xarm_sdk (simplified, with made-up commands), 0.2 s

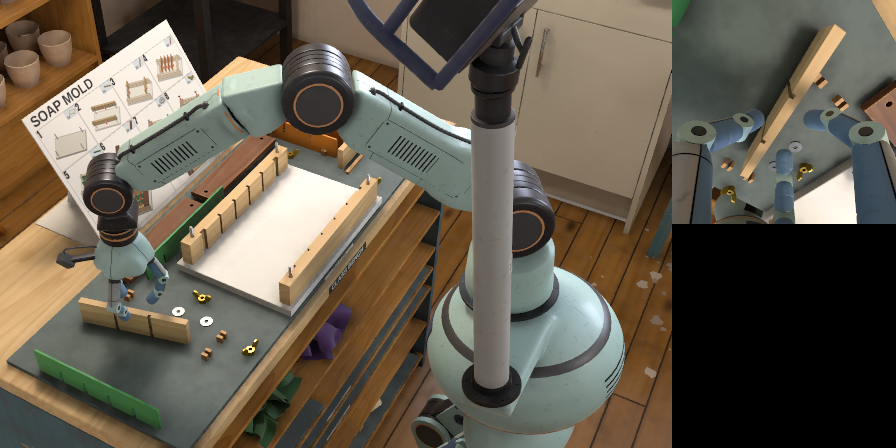R 502 323 81, 1 0 -100, 24 -97 1, 44, tips 0 -30 147, 26 15 146, -26 15 146. Base. Camera -285 1069 1168, 35 -66 -66, -88 -48 1
arm.set_servo_cartesian([501.6, 322.7, 80.7, 179.6, -0.4, 14.0])
arm.set_gripper_position(264)
arm.move_thumb(0.0, -30.2, 146.8)
arm.move_index(25.8, 15.0, 146.3)
arm.move_middle(-25.9, 15.1, 146.3)
base.move(0.0, 0.0, 0.0)

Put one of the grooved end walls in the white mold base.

arm.set_servo_cartesian([501.6, 322.7, 62.7, 179.6, -0.4, 14.0])
arm.set_gripper_position(262)
arm.move_thumb(0.0, -30.1, 146.8)
arm.move_index(25.0, 14.8, 146.0)
arm.move_middle(-25.6, 15.4, 146.5)
